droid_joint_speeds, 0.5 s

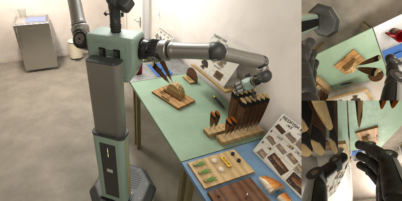R joints 42 107 -77 55 -63 71 -81, 253 -747 347, 50 45 -74, -65 76 2, 15, tips 0 -17 145, 23 15 147, 0 15 146, -23 15 146. L joints 151 30 -128 105 -77 48 -18, 479 199 564, 0 0 -100, 99 16 0, 126, tips 0 76 145, 23 -74 147, 0 -74 147, -23 -74 147. Torso joints 938. Base. Camera -1193 -636 1120, 80 26 -54, 32 -95 1

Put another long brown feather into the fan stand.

[0.04, 0.00, 0.00, 0.02, -0.01, -0.04, 0.01, 0.88, 0.000, 0.000, 0.000, 0.000, 0.000, 0.000, 0.000, 0.000, 0.000, 0.000, 0.000, 0.000, 0.00, 0.00, 0.00, 0.00, 0.00, 0.00, 0.00, 0.00, 0.000, 0.000, 0.000, 0.000, 0.000, 0.000, 0.000, 0.000, 0.000, 0.000, 0.000, 0.000, 0.000, 0.000, 0.000, 0.000]
